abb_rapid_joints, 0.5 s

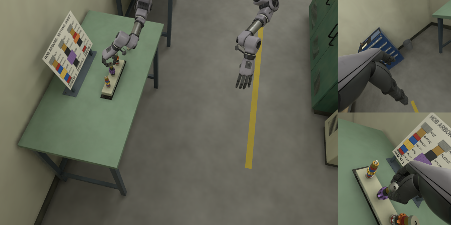R joints -8 7 96 -26 -70 67, 399 -394 164, 1 1 -100, 51 -86 -1, 22, tips 15 27 125, 22 65 125, 5 64 126, -12 42 55, -28 40 51. L joints -24 55 122 30 -54 33, 408 432 305, 0 0 -100, -100 0 0, 96, tips 15 12 123, 26 -105 124, 5 -106 125, -16 -106 122, -40 -102 103. Torso joints 738. Base. Camera 1511 223 1677, -49 -9 -87, -23 97 3
T_ROB_R: MoveAbsJ [-8.1,6.5,95.9,-26.5,-70.2,66.6], vmax, fine, tool0;
T_ROB_R: g_MoveTo 22.4;
T_ROB_R: Set_thumb [14.8,27.3,124.6];
T_ROB_R: Set_index [22.1,65.0,125.4];
T_ROB_R: Set_middle [5.0,64.3,125.7];
T_ROB_R: Set_ring [-11.7,42.4,55.5];
T_ROB_R: Set_little [-27.8,40.5,50.8];
T_ROB_L: MoveAbsJ [-23.5,55.5,121.7,30.1,-53.6,32.6], vmax, fine, tool0;
T_ROB_L: g_MoveTo 96.0;
T_ROB_L: Set_thumb [15.0,12.0,123.1];
T_ROB_L: Set_index [25.9,-105.4,124.4];
T_ROB_L: Set_middle [5.0,-106.2,125.3];
T_ROB_L: Set_ring [-16.1,-106.3,121.7];
T_ROB_L: Set_little [-39.7,-102.0,103.2];
Set_torso [738.2];
Set_base [0.0,0.0,0.0];

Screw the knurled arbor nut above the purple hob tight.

T_ROB_R: MoveAbsJ [8.8,2.4,77.3,-31.8,-101.7,112.8], vmax, fine, tool0;
T_ROB_R: g_MoveTo 7.8;
T_ROB_R: Set_thumb [17.6,44.3,119.6];
T_ROB_R: Set_index [21.1,57.5,123.4];
T_ROB_R: Set_middle [5.0,55.7,121.8];
T_ROB_R: Set_ring [-11.6,42.6,55.2];
T_ROB_R: Set_little [-27.5,39.9,51.3];
T_ROB_L: MoveAbsJ [-23.6,55.6,121.7,30.2,-53.5,32.7], vmax, fine, tool0;
Set_base [-0.2,0.0,0.0];
